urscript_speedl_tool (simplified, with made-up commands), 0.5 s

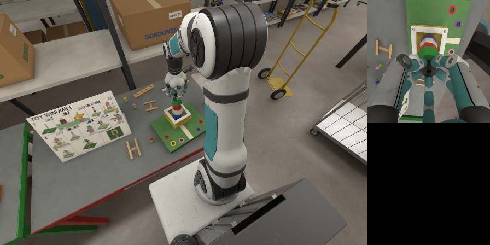R -38 598 576, 0 100 -1, -26 -1 -97, 23, tips 0 -19 146, 19 -6 146, 12 16 146, -11 16 146, -19 -6 146. Base. Camera 888, 0 83 55, 100 0 0

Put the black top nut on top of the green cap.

speedl(in_tool([0.000, -0.001, 0.010, 0.00, 0.00, 0.00]), a=5)
rq_move(242)
set_thumb([0.000, 0.000, 0.000])
set_index([0.000, -0.003, 0.001])
set_middle([-0.002, 0.000, -0.002])
set_ring([0.000, 0.000, 0.000])
set_little([0.000, 0.000, 0.000])
set_base([0.000, 0.000, 0.000])
